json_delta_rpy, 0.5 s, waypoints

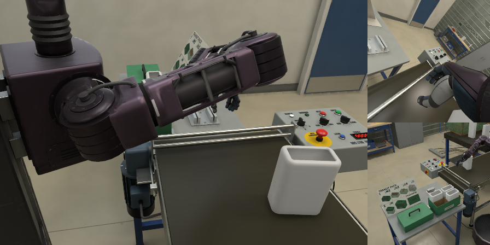R 546 26 175, 1 0 -100, 100 -3 1, 40, tips 13 13 104, 18 65 105, 4 66 105, -10 65 103, -23 68 92. Base. Camera 3 -563 621, 47 70 -54, 84 -54 3

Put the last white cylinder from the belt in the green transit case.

{"arm": {"position": {"x": -1.9, "y": -117.0, "z": 33.3}, "rotation": {"roll": 0.0, "pitch": 0.2, "yaw": 21.4}, "grip": 0.51, "thumb": {"thumb_x": -0.3, "thumb_y": -0.7, "thumb_z": 0.2}, "index": {"index_x": 0.7, "index_y": 0.8, "index_z": 0.3}, "middle": {"middle_x": 0.0, "middle_y": -0.1, "middle_z": -0.2}, "ring": {"ring_x": 0.0, "ring_y": 0.0, "ring_z": -0.1}, "little": {"little_x": 0.0, "little_y": -0.4, "little_z": -0.4}}, "base": {"forward": 3.2, "left": -3.3, "turn_left": 0.0}}
